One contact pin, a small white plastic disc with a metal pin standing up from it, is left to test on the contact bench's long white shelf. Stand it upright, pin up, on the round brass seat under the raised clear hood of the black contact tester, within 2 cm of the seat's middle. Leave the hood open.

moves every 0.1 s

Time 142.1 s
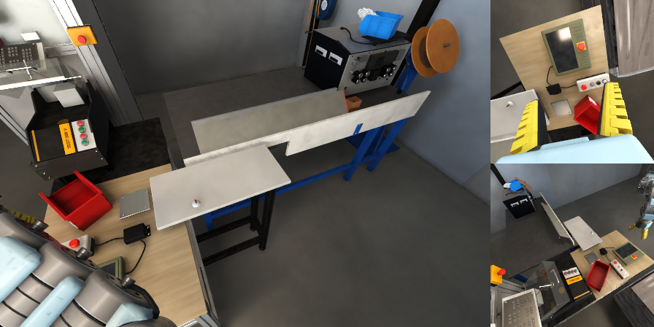C548 R363614302500600500407500463092e414557278

R500500500500500500460
R501504506501500500460e502498502
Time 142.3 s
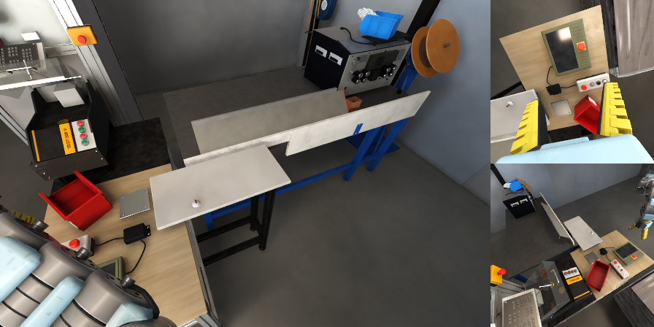C548 R363615303500600500407500462086e413557278

R503511515503501501460e504499506
R506519525505502501460
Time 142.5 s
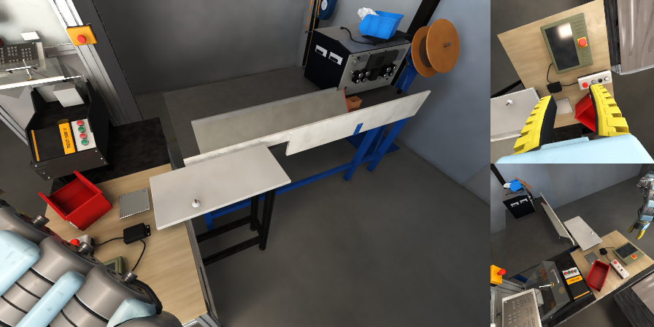C548 R364617307500600503407501464050e414556279

R508525535508502502469
R510530540509502503500
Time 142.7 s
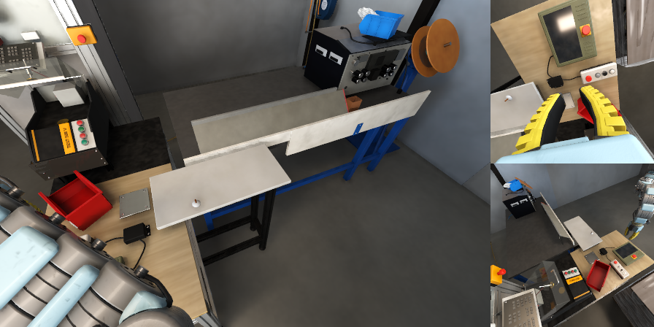C548 R366624315499600509406502465030e416560281

R512532542510502504500
R515532541510502504500
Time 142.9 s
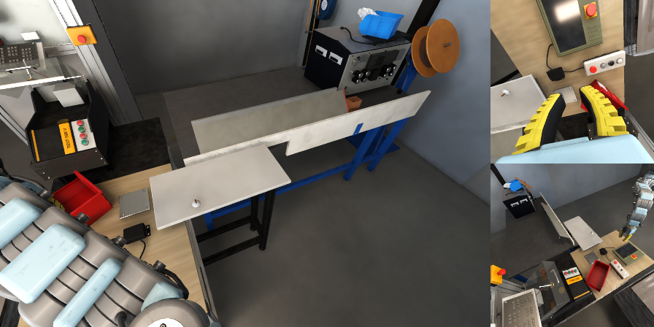C548 R369631324497599516406503467029e420567285

R518532540510503504500
R524530540510504504500
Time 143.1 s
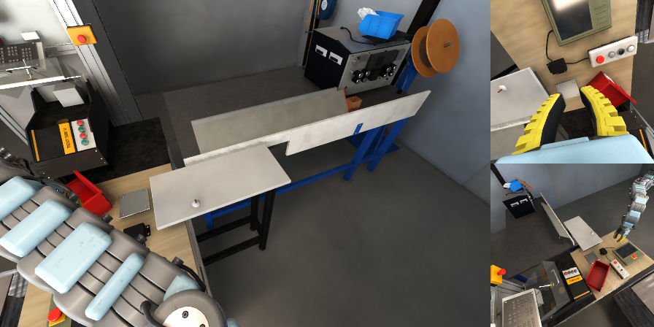C548 R374638333496597523405503469029e424573288

R528530537510504505500
R533528532510504505500
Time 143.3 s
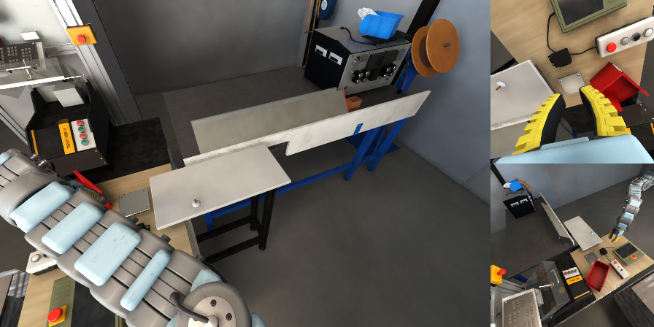C548 R381644341494595530404503473029e431580291

R535524528509504505500
R531519521506504504500
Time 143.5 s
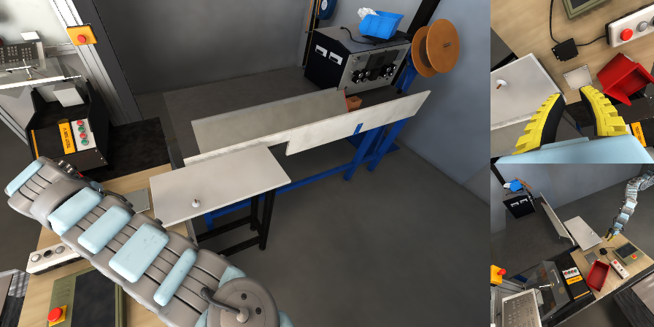C548 R389649346493593536403502476029e440585292

R518510511504502502500e521505503
R507503504
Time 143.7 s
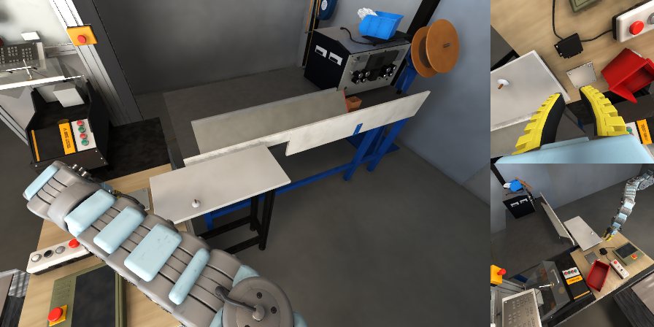C548 R391652348492592538403502477029e444588292

R504501503501501501500
R505502502
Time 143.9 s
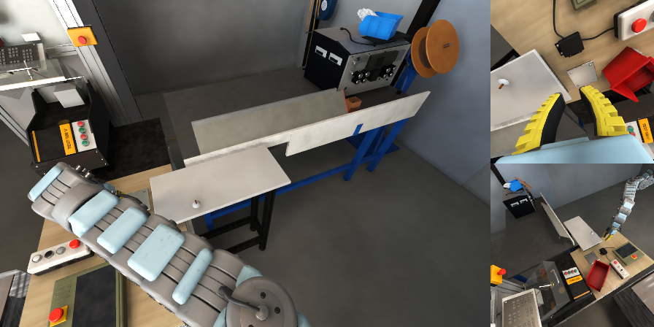C548 R393652348492592539403501478029e445588292

R505501502
R504501503501500500500
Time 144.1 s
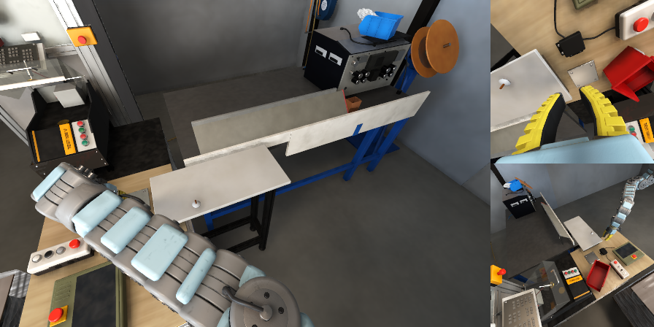C548 R393653349492592539403501478029e447588293

R505502503501501500500
R505502503501501500500
